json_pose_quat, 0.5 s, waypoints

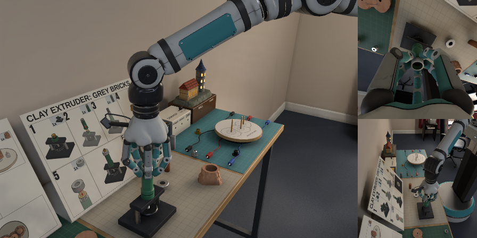R 654 414 153, 0 0 -100, -67 -74 0, 23, tips 0 -19 146, 19 -6 146, 12 16 147, -11 16 147, -18 -6 146. Camera 356 998 584, 32 -85 -41, -93 -36 2
{"arm": {"position": [0.654, 0.414, 0.153], "rotation": [0.001, 0.933, -0.361, 0.000], "gripper": 0.023, "thumb": [0.000, -0.019, 0.146], "index": [0.019, -0.006, 0.146], "middle": [0.012, 0.016, 0.147], "ring": [-0.011, 0.016, 0.147], "little": [-0.018, -0.006, 0.146]}}

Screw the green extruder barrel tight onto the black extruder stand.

{"arm": {"position": [0.654, 0.414, 0.151], "rotation": [0.002, 0.928, -0.373, 0.000], "gripper": 0.026, "thumb": [0.000, -0.022, 0.146], "index": [0.020, -0.006, 0.146], "middle": [0.012, 0.017, 0.147], "ring": [-0.012, 0.017, 0.146], "little": [-0.020, -0.006, 0.146]}}
